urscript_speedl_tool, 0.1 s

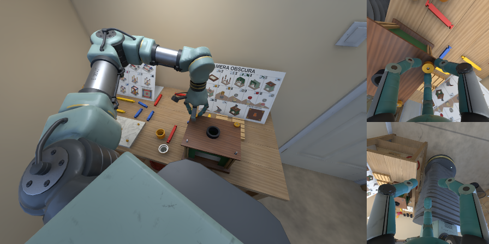R 528 277 -67, -24 96 17, -58 0 -82, 49, tips 0 -33 147, 28 16 147, -28 16 146. L 53 417 391, 0 100 0, -73 0 68, 32, tips 0 24 146, 21 -12 146, -21 -12 147. Base. Head 35 50. Camera 599, 0 77 64, 100 0 0

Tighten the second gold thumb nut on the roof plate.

speedl(in_tool([0.000, 0.000, 0.000, 0.00, 0.00, 0.00]), a=5) # right
rq_move(166) # right
set_thumb([0.000, 0.000, 0.000]) # right
set_index([0.000, 0.000, 0.000]) # right
set_middle([0.000, 0.000, 0.000]) # right
speedl(in_tool([0.000, -0.004, 0.001, 0.00, 0.00, -2.08]), a=5) # left
rq_move(199) # left
set_thumb([0.000, -0.010, 0.005]) # left
set_index([-0.012, 0.003, 0.005]) # left
set_middle([0.019, 0.015, 0.000]) # left
set_base([0.000, 0.000, 0.00])
set_head([0.00, 0.00])
